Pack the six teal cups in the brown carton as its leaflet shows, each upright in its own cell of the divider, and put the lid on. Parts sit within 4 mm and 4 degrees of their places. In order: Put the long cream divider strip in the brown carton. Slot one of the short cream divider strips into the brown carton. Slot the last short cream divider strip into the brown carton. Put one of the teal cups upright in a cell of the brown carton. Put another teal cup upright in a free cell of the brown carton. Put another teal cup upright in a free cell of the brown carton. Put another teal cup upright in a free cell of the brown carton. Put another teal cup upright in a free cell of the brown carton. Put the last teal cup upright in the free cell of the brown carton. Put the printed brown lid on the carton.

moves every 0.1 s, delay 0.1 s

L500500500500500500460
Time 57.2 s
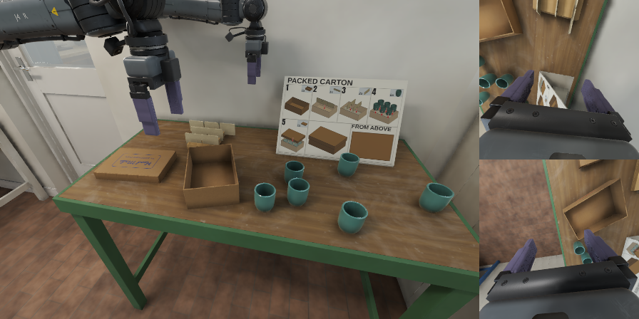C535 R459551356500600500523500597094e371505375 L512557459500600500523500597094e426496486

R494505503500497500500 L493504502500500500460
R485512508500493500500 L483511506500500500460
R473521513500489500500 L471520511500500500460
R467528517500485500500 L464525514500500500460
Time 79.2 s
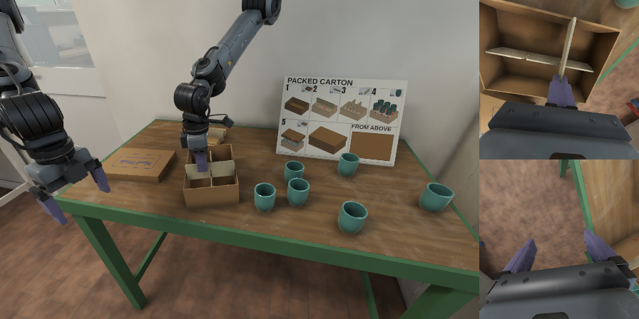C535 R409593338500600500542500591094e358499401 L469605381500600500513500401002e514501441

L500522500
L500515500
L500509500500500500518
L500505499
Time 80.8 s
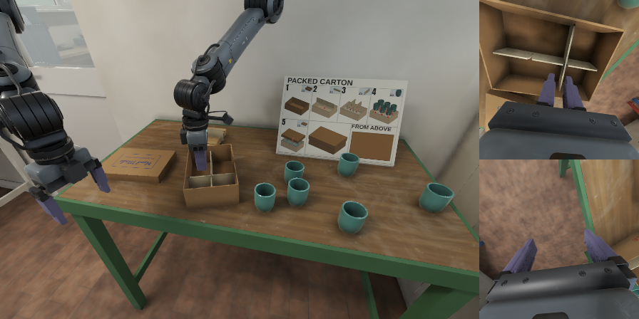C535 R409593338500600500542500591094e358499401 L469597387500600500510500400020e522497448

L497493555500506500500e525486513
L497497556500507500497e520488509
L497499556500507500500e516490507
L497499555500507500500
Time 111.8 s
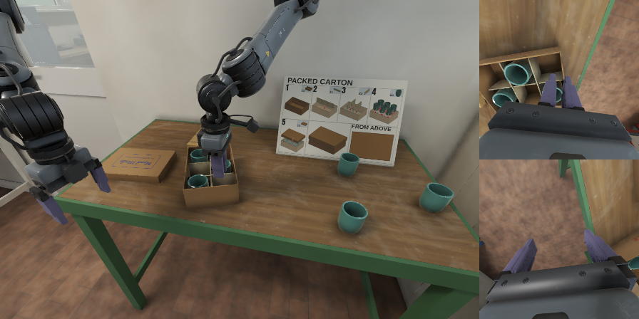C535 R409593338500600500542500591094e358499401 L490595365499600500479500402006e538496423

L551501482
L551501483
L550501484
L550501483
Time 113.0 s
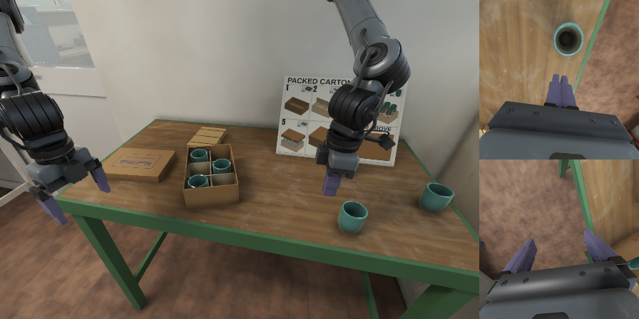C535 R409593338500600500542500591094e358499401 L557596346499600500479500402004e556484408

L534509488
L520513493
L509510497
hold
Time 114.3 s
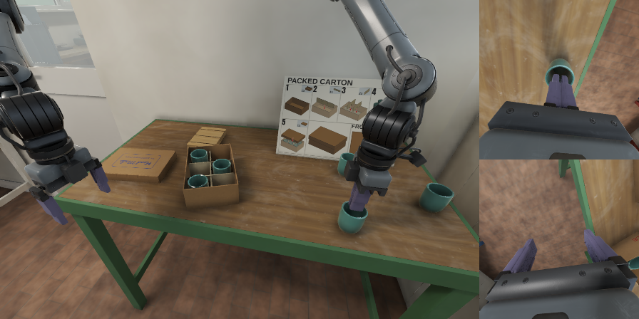C535 R409593338500600500542500591094e358499401 L568606343500600500480500402004e549486394

L500511500
L500506500
hold
hold
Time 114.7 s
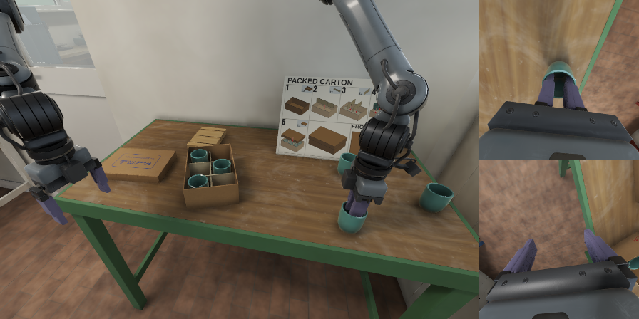C535 R409593338500600500542500591094e358499401 L568610342500600500480500402023e547486390

hold
hold
hold
L500487500
L499472501
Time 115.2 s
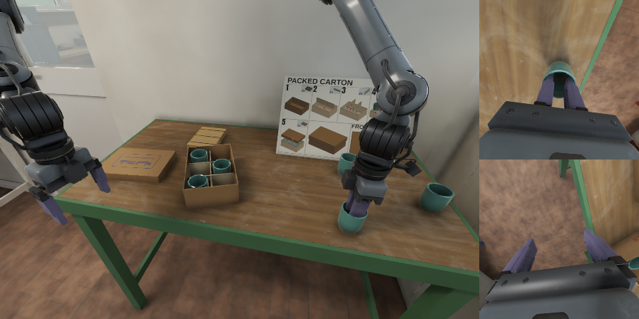C535 R409593338500600500542500591094e358499401 L567608342500600500480500402023e549486393

L496459505
L486455508
L474460513
L464470518e509496533
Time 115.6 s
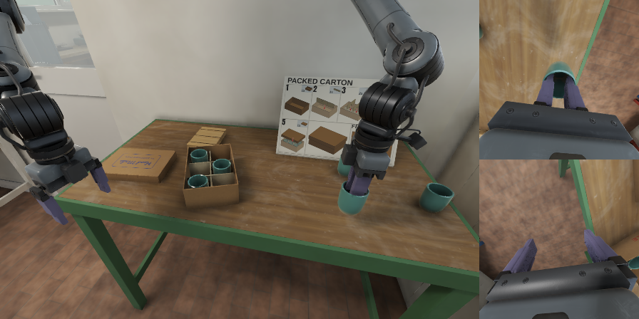C535 R409593338500600500542500591094e358499401 L561590345501600500480500402023e559481410

L456483523
L452493524
L451498525
L451499525
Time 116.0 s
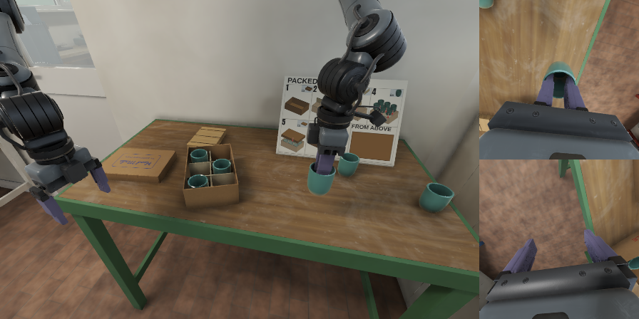C535 R409593338500600500542500591094e358499401 L541585355500600500480500402024e558482421

L452500524
L452500524
L452500525
L452500525
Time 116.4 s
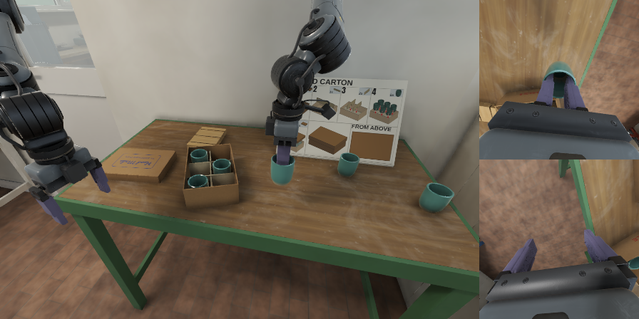C535 R409593338500600500542500591094e358499401 L519585365500600500480500402024e554486427

L452500524
L452500524
L452500525
L452500525
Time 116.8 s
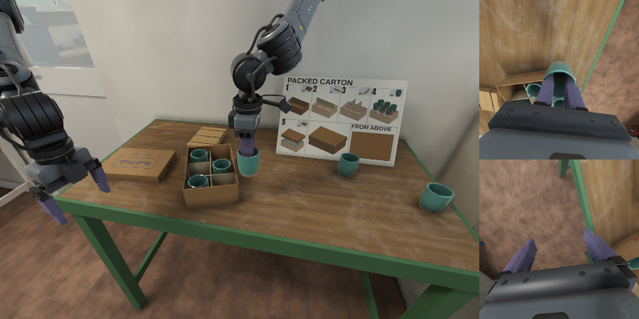C535 R409593338500600500542500591094e358499401 L498585375500600500480500402024e547490432

L452500525
L452500524
L452500524
L455500523
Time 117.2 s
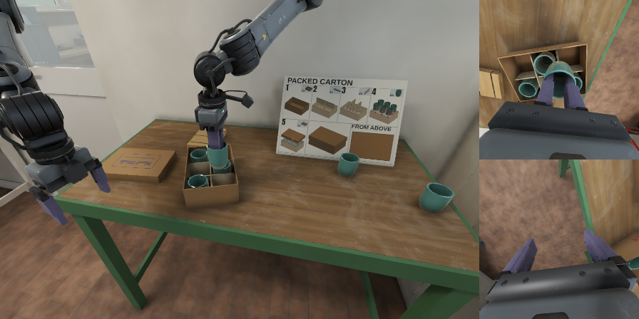C535 R409593338500600500542500591094e358499401 L476585385500600500480500402024e541494432

L465504519
L476507513
L488505506
hold
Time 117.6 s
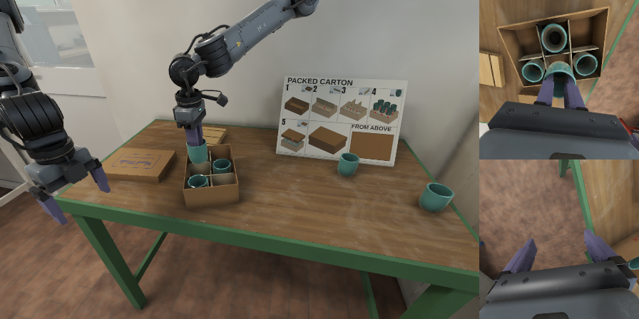C535 R409593338500600500542500591094e358499401 L464587390500600500480500402024e537496428

hold
hold
hold
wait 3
L499506500
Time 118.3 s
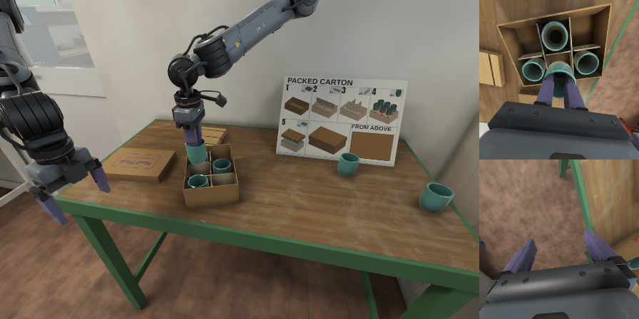C535 R409593338500600500542500591094e358499401 L465587390500600500480500402024e537496428

L498514500
L498524500
L499531500
L500534500
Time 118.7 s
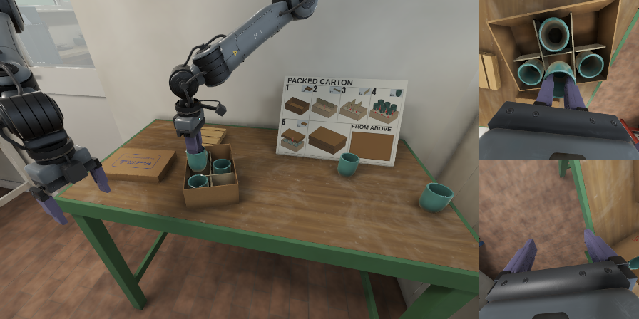C535 R409593338500600500542500591094e358499401 L464597390500600500480500402024e534498424

L500533500
L500524500
L500514500500500500490
L501507500500500500490
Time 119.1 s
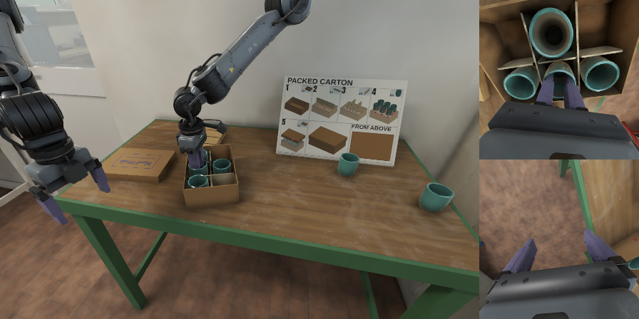C535 R409593338500600500542500591094e358499401 L464609390500600500480500402024e530500420

L500503500500500500490
hold
hold
hold
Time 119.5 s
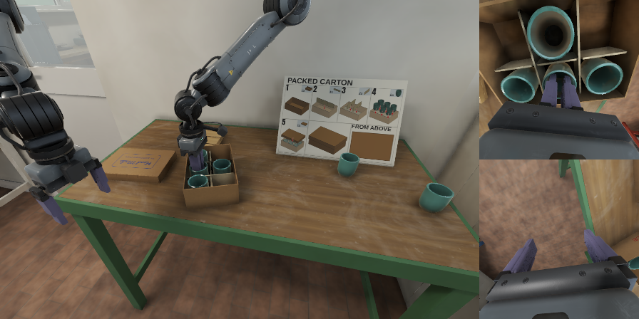C535 R409593338500600500542500591094e358499401 L464609390500600500480500402014e529500420

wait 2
L501487500500500500503
L504474500
L517468501500500500495
L530469501500500500490
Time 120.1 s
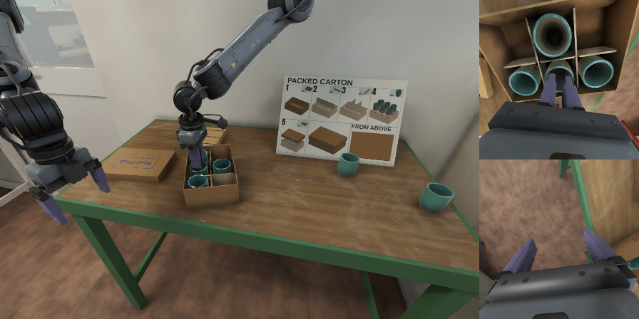C535 R409593338500600500542500591094e358499401 L466600390500600500480500402017e536497424

L542479501
L549492502
L552499502
L553501501
